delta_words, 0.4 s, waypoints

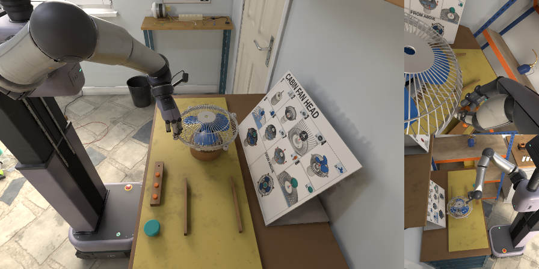R -78 475 505, 0 100 0, 37 0 -93, 6, tips 13 30 105, 20 47 105, 6 50 106, -8 35 51. Base. Camera 630, 1 69 72, 100 -1 0

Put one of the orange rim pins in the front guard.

R left 1 down 6 away 1 close 6t500505498i500498499m500496498r500500500 B500500500
